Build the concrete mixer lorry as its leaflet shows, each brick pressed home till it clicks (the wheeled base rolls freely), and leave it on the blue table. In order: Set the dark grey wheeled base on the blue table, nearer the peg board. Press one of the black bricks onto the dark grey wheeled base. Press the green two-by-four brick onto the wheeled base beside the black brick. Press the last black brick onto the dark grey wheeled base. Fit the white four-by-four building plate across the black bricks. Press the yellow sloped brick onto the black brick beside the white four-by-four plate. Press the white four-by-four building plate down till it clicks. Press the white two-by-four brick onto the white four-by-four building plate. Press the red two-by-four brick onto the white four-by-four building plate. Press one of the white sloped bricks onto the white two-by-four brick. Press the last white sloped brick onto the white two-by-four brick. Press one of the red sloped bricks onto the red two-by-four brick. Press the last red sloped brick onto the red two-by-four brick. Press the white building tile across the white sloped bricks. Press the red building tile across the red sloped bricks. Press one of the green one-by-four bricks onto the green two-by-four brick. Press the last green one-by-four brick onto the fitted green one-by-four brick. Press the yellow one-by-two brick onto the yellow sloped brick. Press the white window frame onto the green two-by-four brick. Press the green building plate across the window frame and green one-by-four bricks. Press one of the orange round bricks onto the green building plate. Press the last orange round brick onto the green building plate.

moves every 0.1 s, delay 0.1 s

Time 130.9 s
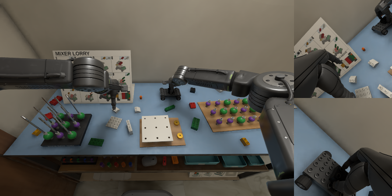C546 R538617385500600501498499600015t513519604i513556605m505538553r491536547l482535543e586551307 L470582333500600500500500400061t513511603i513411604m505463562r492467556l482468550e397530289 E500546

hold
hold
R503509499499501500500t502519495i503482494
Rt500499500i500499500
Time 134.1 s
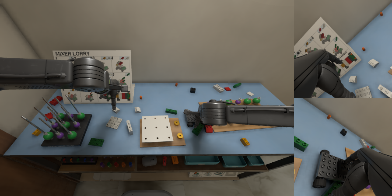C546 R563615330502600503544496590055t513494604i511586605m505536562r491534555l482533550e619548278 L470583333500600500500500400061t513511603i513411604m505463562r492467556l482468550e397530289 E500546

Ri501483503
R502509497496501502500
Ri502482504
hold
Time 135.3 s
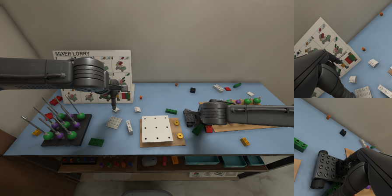C546 R563615330501600504545496589053t513494604i514582606m505536562r491534555l482533550e619548278 L470583333500600500500500400061t513511603i513411604m505463562r492467556l482468550e397530288 E500546

Ri499488502
Ri499489502
R503510497t499503500i498494501
R508511514495500502500t499509501i498501500
R514513537495498502500t500513500i499502499
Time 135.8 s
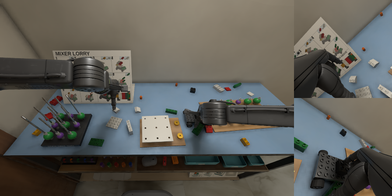C546 R563615330501600504544496590053t513494604i514583606m505536562r491534555l482533550e619548278 L470583333500600500500500400061t513511603i513411604m505463562r492467556l482468550e397530289 E500546

R520514558495497502500t500512500e489500515
R523516571495496502500t500501500i500505499e486499520
R521505575497495501500t500506500i500492500m500500499r500500499l500500499e482497524
R520503574499495501500t503512501i500490501m500500498r500500498l500500498e478497527
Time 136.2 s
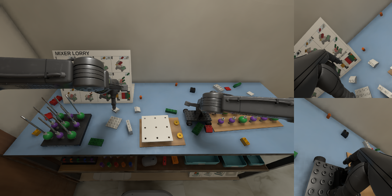C546 R567618344500600499542501591046t510500604i513581606m505536562r491534555l482533550e616548281 L469582333500600500500500400061t513511603i513411604m505463562r492467556l482468550e396530288 E500546

R520503574500495501500t502515501i500490501m500500497
R521505575500495500500t503515501i500494500r500500498l501500498
R521506575501495500500t504516501i500494500m500500498r500500498l501500498
R521506573501496500500t503516500i501494500m500500498
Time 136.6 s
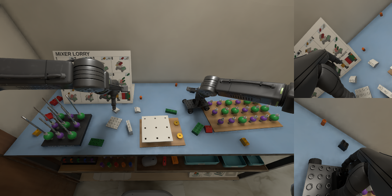C546 R573619367499600495537505593038t510502604i513571607m505536560r492534553l482533548e609548290 L470583333500600500500500400061t513511603i513411604m505463562r492467556l482468550e397530289 E500546

R519506564502496500500t503518500i501495500r500500498
R516507554502497500500t503520499i500495499l500501499
R511507538t503510500i499503498m500500505r500500502l500500502
Rt504511500m500500505l500500502
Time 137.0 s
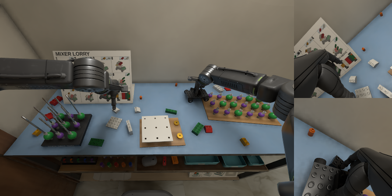C546 R578619385498600494533506594036t510502604i514565607m505536558r492534551l482533547e598552300 L470583333500600500500500400061t513511603i513411604m505463562r492467556l482468550e397530289 E500546

Rt505513500
Rt505517500r500500502l500500502
R502506504t506519500i500501500
Rt506521499
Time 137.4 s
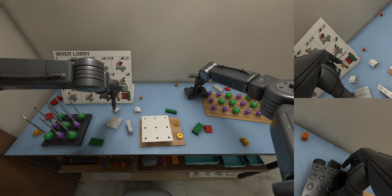C545 R580619392498600494532506595040t510499604i512568605m505536563r492534554l482533549e594554303 L470583333500600500500500400061t513511603i513411604m505463562r492467556l482468550e397530289 E500546

Rt506523499r500500501
Rt507525498
Rt507527498
Rt508529497
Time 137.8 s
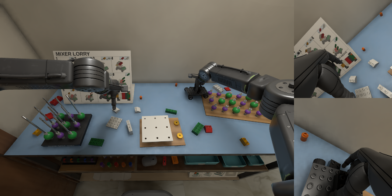C545 R580619392498600494532506595040t510500604i512568605m505536563r492534555l482533550e594554303 L470583333500600500500500400061t513511603i513411604m505463562r492467556l482468550e397530289 E500546

R501507503502500499500t508530497
Rt508531496
R501507503t508531496
Rt508532495
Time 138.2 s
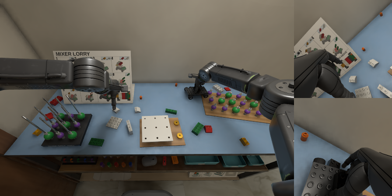C545 R580619392498600494531506595038t511502604i512568605m505536563r492534555l482533550e594554303 L470583333500600500500500400061t513511603i513411604m505463562r492467556l482468550e397530289 E500546

Rt508532495
Rt509533495
R501507503t509533494
R500506504502499499500t509534494
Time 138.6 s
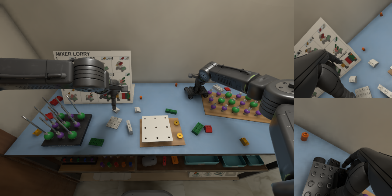C545 R580619392498600494531506595036t511504604i512568605m505536563r492534555l482533550e594554303 L470583333500600500500500400061t513511603i513411604m505463562r492467556l482468550e397530289 E500546

R499504508504493499500
R497500513505487498500
R497498516506482498500t508531493e496501502
R496496516506481498500i500494500e495503502
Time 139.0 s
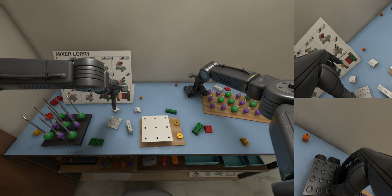C546 R580618393499600495526505597029t514513604i513574605m505536563r492534555l482533550e594554303 L470583333500600500500500400061t513511603i513411604m505463562r492467556l482468550e397530289 E500546

R497494513506482499500t504522494i500491500
R497493510506485499500t502517495i500488500
Rt498509497i500487500
R499496502t497502499i500489500
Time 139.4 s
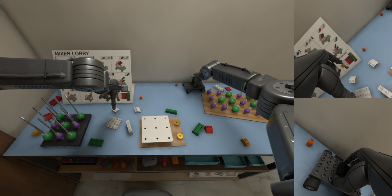C546 R579617397500600500506500600014t519528602i512573605m505536563r492534555l482533550e593555302 L469582332500600500500500400061t513511603i513411604m505463562r492467556l482468550e396530287 E500546

Rt496499500
Rt495496501i501490500
Rt495495501i502492500
Rt494493502
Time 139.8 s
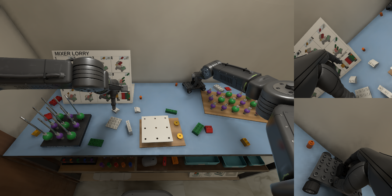C546 R579616398501600502502498600015t518525602i511568605m505536563r492534555l482533550e593555302 L469582332500600500500500400061t513511603i513411604m505463562r492467556l482468550e396530288 E500546

Rt494492501
Rt493491501i502497500
R499499498t493490501
Rt493489501i502501500
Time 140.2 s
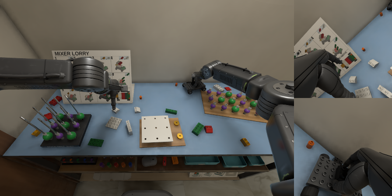C546 R579616398501600502502498600018t516519604i512563605m505536563r492534555l482533550e593555302 L469582332500600500500500400061t513511603i513411604m505463562r492467556l482468550e396530288 E500546

Rt492489500i502502500
Rt494491499i500504500
Ri499505500
Rt498494500
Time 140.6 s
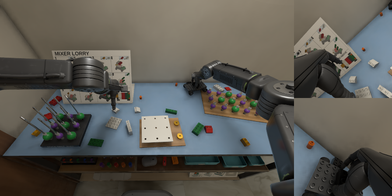C546 R578616398501600503502497600027t510511604i514564605m505536563r492534555l482533550e593555302 L469582332500600500500500400061t513511603i513411604m505463562r492467556l482468550e396530288 E500546

hold
Rt500496500
Rt500497500
Rt500497500
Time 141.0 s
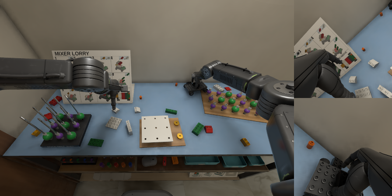C546 R578616398501600503502497600031t510508604i513568605m505536563r492534555l482533550e593555302 L469582332500600500500500400061t513511603i513411604m505463562r492467556l482468550e396530288 E500546

Rt500498501
Rt500498501
Rt500499501
Rt500499500
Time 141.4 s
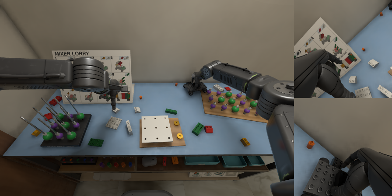C546 R578616398501600503502497600031t511508604i513568605m505536563r492534555l482533550e593555302 L469582332500600500500500400061t513511603i513411604m505463562r492467556l482468550e396530288 E500546

hold
hold
R494496497t499499500
R488493495500499500500t499500500
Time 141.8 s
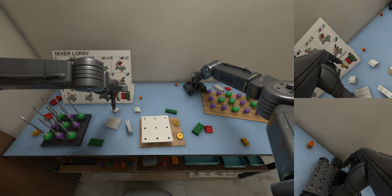C546 R579616398501600502502498600031t513509605i513568605m505536563r492534555l482533550e593555302 L469582332500600500500500400061t513511603i513411604m505463562r492467556l482468550e396530288 E500546

R482492491501499502500
R479493487502500504500t499500500
R478495484503500506500
R477497483503501507500t500501500
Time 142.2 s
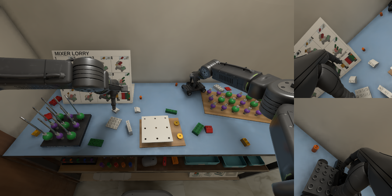C546 R574615396499600503502497600031t512508605i513568605m505536563r492534555l482533550e595553301 L469582332500600500500500400061t513511603i513411604m505463562r492467556l482468550e396530287 E500546

R468498483502502505500
R459499484501505503500t500502500e495492503
R450499484501507501500
R446500484500508500500t500502500
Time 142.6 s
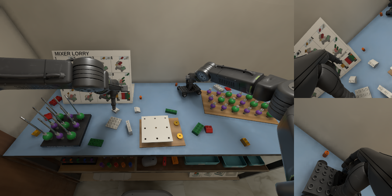C546 R567614392494600506504494600031t512508605i513568605m505536563r492534555l482533550e597552299 L469582332500600500500500400061t513511603i513411604m505463562r492467556l482468550e396530288 E500546

R445499484500509500500t500502500
R445500484500509500500
R446500485500509500500e472499515
R448500485500508500500e471500515
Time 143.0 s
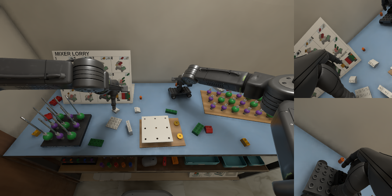C546 R549615387494600507514494599030t512510605i513568605m505536563r492534555l482533550e592550302 L469583332500600500500500400061t513511603i513411604m505463562r492467556l482468550e396530288 E500546

R462502489500506500500e477501511
R478505493e484502507
R491507496
R498506498
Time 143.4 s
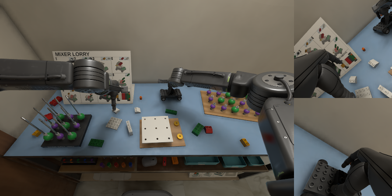C546 R535616384495600507521494598029t513511605i513568605m505536563r492534555l482533550e585551306 L470583332500600500500500400061t513511603i513411604m505463562r492467556l482468550e397530288 E500546

R500504499
hold
hold
hold
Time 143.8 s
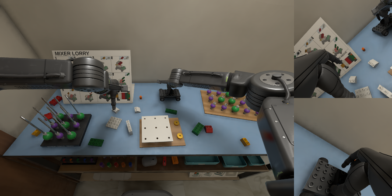C546 R535617384494600507521494598030t514510605i513568605m505536563r492534555l482533550e584551307 L469582332500600500500500400061t513511603i513411604m505463562r492467556l482468550e396530288 E500546

hold
R501503500
R500505500t498501500
R500506500500501500500
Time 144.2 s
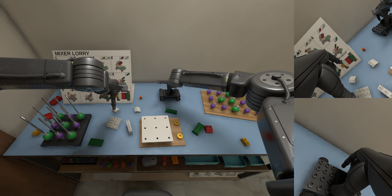C546 R535617384494600507521494598029t514510605i513568605m505536563r492534555l482533550e584551307 L469582332500600500500500400061t513511603i513411604m505463562r492467556l482468550e397530288 E500546

R501506499500503500500
R502506499500507500500t497500500
R504506499500512499500
R505506498501517499500
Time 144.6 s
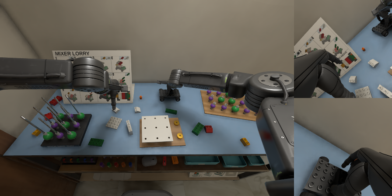C546 R535617384494600507522494597029t513511604i513568605m505536563r492534555l482533550e584551307 L470582333500600500500500400061t513511603i513411604m505463562r492467556l482468550e397530288 E500546

R506505498501520499500
R506505497501522499500
R506505497501523499500
R506505497500523499500e482502507
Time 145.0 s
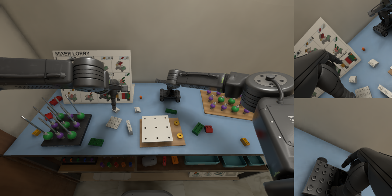C546 R536618383495600508540495591032t512508604i513568605m505536563r492534555l482533550e582552308 L470582333500600500500500400061t513511603i513411604m505463562r492467556l482468550e397530288 E500546

R506504497500521499500t499504500e483498507
R505504498500516498500t499505501e485497505
Rt499507501e489499504
R502504499
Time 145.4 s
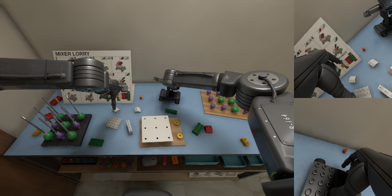C546 R538618383496600509558495581034t512505604i513568605m505536563r492534555l482533550e578552309 L470583333500600500500500400061t513511603i513411604m505463562r492467556l482468550e397530288 E500546

Rt499509500
Rt499509500
Rt500509500
Rt500509500
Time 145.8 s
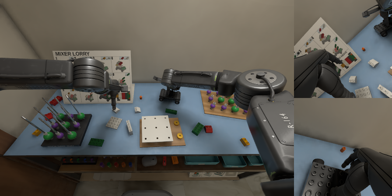C546 R538618382497600508561495579033t512507605i513568605m505536563r492534555l482533550e577551310 L470583333500600500500500400061t513511603i513411604m505463562r492467556l482468550e397530289 E500546

Rt500510500
hold
R502505500502502498500t501511500
R502505499504505497500e491498502
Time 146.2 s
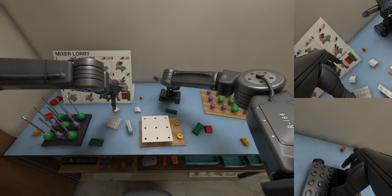C546 R538618382497600508562495579032t512507605i513568605m505536563r492534555l482533550e577551310 L470583333500600500500500400061t513511603i513411604m505463562r492467556l482468550e397530289 E500546

R503505498505509496500t501512499e487496504
R503506497505512495500e480493506
R503506497505515494500t502512499e476493506
R504505497505516494500e474492506
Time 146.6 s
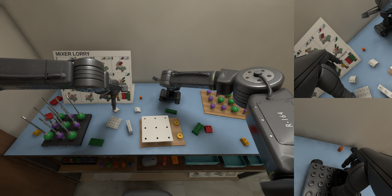C546 R538618382500599512567491574031t511509604i513568605m505536563r492534555l482533550e575550311 L470583333500600500500500400061t513511603i513411604m505463562r492467556l482468550e397530289 E500546

R504505497505517494500e473492505
R504504497504517494500e474495504
R504504498503516495500t505509500e476497503
R504504498502514497500t506508501e480500503
